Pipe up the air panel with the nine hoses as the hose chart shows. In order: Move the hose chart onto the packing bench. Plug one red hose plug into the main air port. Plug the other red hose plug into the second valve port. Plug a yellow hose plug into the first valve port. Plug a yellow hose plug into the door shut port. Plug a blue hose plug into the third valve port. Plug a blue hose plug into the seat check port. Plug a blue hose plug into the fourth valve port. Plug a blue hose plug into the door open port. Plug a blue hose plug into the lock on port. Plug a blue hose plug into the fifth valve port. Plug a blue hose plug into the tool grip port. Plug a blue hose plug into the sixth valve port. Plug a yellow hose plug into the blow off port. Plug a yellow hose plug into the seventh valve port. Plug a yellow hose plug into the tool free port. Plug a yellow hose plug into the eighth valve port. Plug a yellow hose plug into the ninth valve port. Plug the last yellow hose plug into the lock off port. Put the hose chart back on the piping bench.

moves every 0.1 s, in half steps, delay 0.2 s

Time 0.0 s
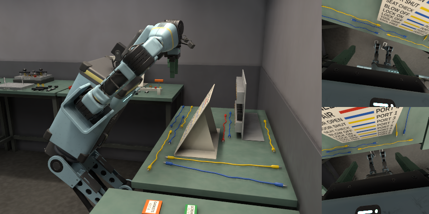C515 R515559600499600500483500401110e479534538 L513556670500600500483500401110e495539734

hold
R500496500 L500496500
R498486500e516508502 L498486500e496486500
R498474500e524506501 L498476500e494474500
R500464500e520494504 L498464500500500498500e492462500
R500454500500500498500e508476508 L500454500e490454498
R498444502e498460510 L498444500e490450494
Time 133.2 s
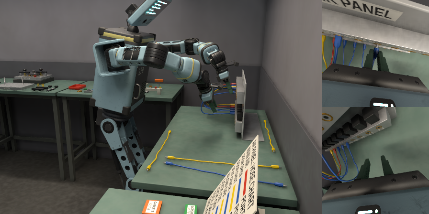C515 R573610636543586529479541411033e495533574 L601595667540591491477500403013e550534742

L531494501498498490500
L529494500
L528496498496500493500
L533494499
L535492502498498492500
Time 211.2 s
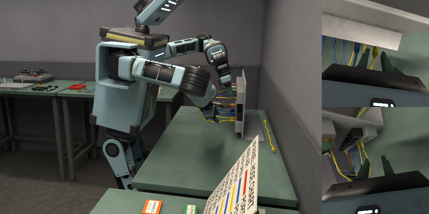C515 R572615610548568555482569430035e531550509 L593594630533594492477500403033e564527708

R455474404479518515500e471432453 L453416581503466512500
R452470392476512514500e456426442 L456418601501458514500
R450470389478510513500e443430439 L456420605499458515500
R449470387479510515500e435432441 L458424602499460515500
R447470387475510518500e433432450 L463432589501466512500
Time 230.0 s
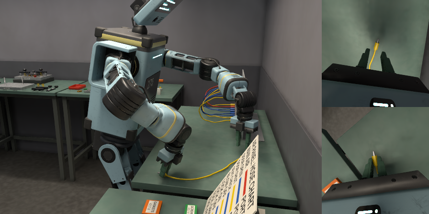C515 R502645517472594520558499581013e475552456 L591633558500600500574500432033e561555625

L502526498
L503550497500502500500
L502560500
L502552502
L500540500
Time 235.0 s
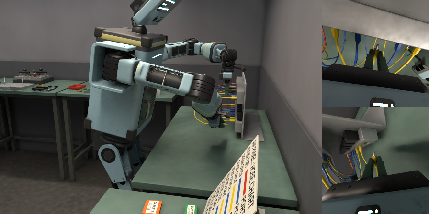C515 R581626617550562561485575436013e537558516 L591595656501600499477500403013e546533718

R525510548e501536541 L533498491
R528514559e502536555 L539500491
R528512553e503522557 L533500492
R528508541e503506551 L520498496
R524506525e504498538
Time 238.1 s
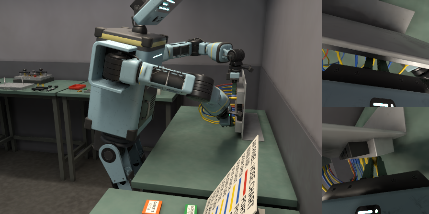C515 R597629630550562560485575436013e539561534 L601595654501600500477500403013e551533712

hold
hold
hold
hold
hold
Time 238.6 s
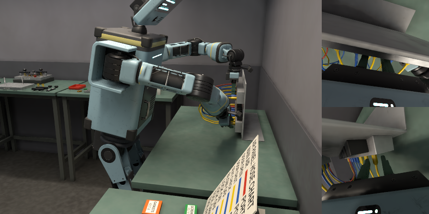C515 R595630631549562561485575436033e539561535 L600595654500600500477500403033e551533712

hold
hold
R478480484 L492464502500498498500
R455460463502502500500 L482424502500494498500
R444450433502508502500e490486404 L466394495499486494500e477458517
R441456411501512504500e482484393 L452388486500476490500
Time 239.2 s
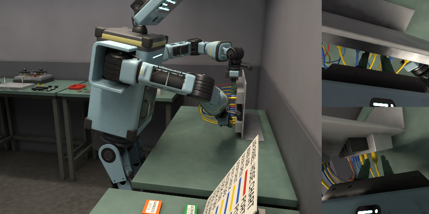C515 R592627629549562561485575436033e539561532 L599590654501600500479500402033e550533713

R444458396501512504500e472482387 L432402482500464484500
R447466393499510504500e465476391 L415426478500458482500
R449468391493508506500e465458401 L408442476500456482500
R448468389485508507500e466440413 L415452478500460484500
R445472385480510511500e462428422 L448474487502474489500
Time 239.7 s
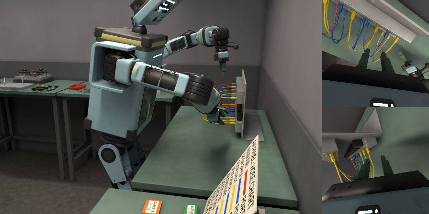C515 R577616603553564556477574437033e533557504 L581566650514599501507500400033e543523718

R446472387478510513500e457422430 L483490496
R448472387477510515500e453420437 L500500500
R445472385475510518500e448418442
R443470386472510521500e444414451
R443472384468512524500e444414461
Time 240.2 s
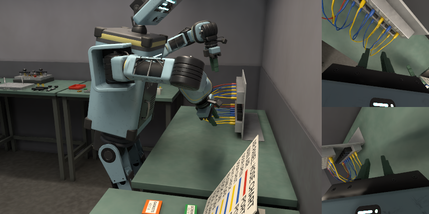C515 R563608573550578538463559428033e522539483 L572561648519598505522500403033e541519719

R442472380460516532500
R440474378454518539500
R440468380454516539500
R438468381459514536500e450470477
R442468390474508522500e423500452
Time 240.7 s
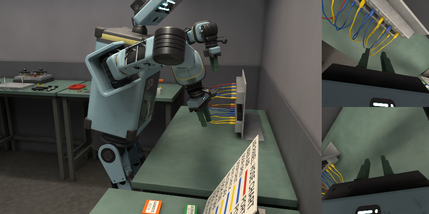C515 R547600542529596503443520420033e508517474 L572561648519598505522500403033e542519719

R452472406e404524440
R471484443e433524460
hold
hold
R502500502
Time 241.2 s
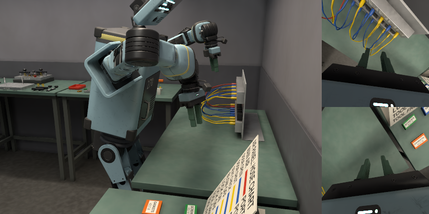C515 R535594519516598488438501422033e488517463 L572561648519598505522500402033e542519719

B500500501
B500500506
B500499517
B499499529
B499498541
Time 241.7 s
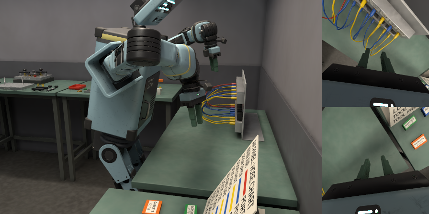C515 R536594520516598488439500421033e489517463 L572561649519598505523500403033e541519719

B499498551
B499497560
B499497567
B499497573
B499496576
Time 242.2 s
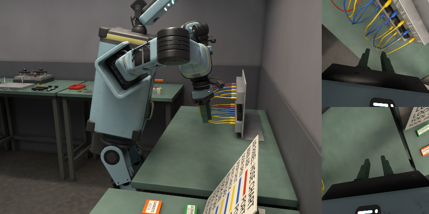C515 R548594533518598491454500411033e510517467 L560561666518598508541500409033e520519728

B499496577
B499497577
B499497574
B499497570
B499497563
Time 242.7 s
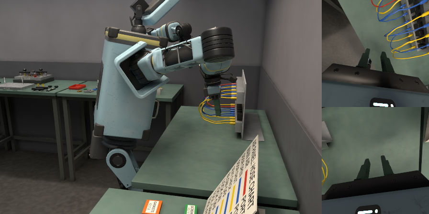C515 R563594557519598496481500402033e545517483 L537561688515598513565500424033e481519736

B499497555
B499498545
B499499534
B500499523
B500499511
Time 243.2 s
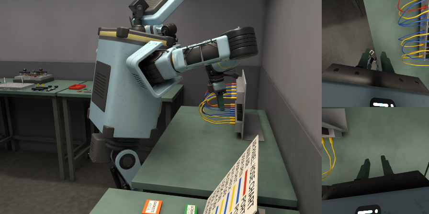C515 R569594576520598500502500400033e568517501 L516561699512598516579500439033e449519734

hold
hold
hold
hold
hold
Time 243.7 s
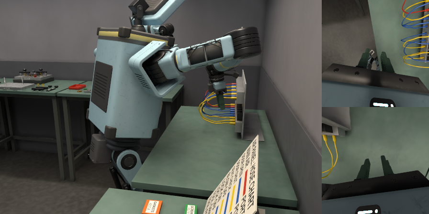C515 R570594579520598501505500400033e572517505 L513561700511598516581500441033e443519733

hold
R511496463500500500540e482536449
R521492423500500500540
R529490393500500500540
R533488381500500500534
R532488378498500499500
